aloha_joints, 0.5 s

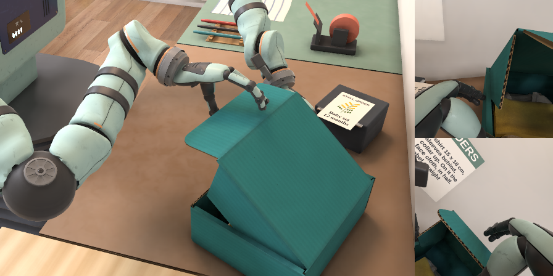R joints 62 36 -59 124 37 -131 127, 530 -82 194, 62 -11 -78, 77 -14 62, 81, tips 12 -10 103, 18 89 104, 3 89 105. L joints 86 41 -95 80 51 -13 116, 619 -3 79, -5 -77 -64, -100 0 8, 73, tips 13 1 105, 18 -84 106, 3 -84 105. Torso joints 225. Base. Camera 657 -693 642, -22 74 -63, 96 28 0
[1.493, 0.724, -1.651, 1.388, 0.894, -0.222, 2.032, 0.90, 0.013, 0.001, 0.105, 0.018, -0.084, 0.106, 0.003, -0.084, 0.105, 1.090, 0.629, -1.033, 2.156, 0.646, -2.294, 2.214, 1.00, 0.012, -0.010, 0.103, 0.018, 0.089, 0.104, 0.003, 0.089, 0.105, 0.225, 0.000, 0.000, 0.000]

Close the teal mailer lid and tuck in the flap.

[1.485, 0.722, -1.643, 1.385, 0.883, -0.221, 2.030, 0.91, 0.009, 0.001, 0.105, 0.017, -0.084, 0.106, 0.003, -0.085, 0.105, 1.081, 0.562, -0.849, 2.137, 0.934, -2.434, 2.180, 1.00, 0.013, -0.010, 0.103, 0.018, 0.089, 0.104, 0.003, 0.089, 0.105, 0.225, 0.000, 0.000, 0.000]
